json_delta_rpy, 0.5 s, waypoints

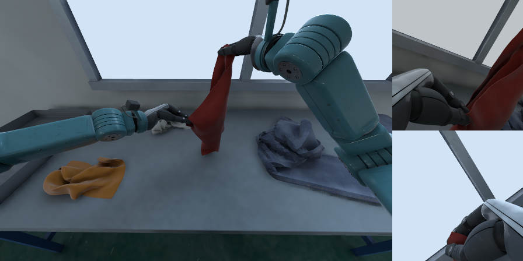R 625 -77 399, 59 78 -23, 80 -60 1, 0, tips 16 42 123, 21 54 125, 5 54 125. L 563 31 205, -2 -93 -37, -100 2 -1, 0, tips 15 -44 125, 21 -50 126, 5 -49 126. Base. Head 0 40. Camera 198 0 467, 77 0 -64, 0 -100 0

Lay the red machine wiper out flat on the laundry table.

{"right": {"position": {"x": 2.1, "y": -25.5, "z": -17.7}, "rotation": {"roll": -1.8, "pitch": 1.4, "yaw": 17.9}, "thumb": {"thumb_x": -0.2, "thumb_y": 9.4, "thumb_z": -3.2}, "index": {"index_x": -0.3, "index_y": -8.2, "index_z": -2.9}, "middle": {"middle_x": -0.1, "middle_y": -4.0, "middle_z": -2.0}}, "left": {"position": {"x": 18.1, "y": 47.9, "z": 43.6}, "rotation": {"roll": 6.0, "pitch": 0.0, "yaw": -5.0}, "thumb": {"thumb_x": 3.1, "thumb_y": -32.6, "thumb_z": -14.8}, "index": {"index_x": -3.0, "index_y": 21.1, "index_z": -9.8}, "middle": {"middle_x": 0.5, "middle_y": 11.9, "middle_z": -6.6}}}
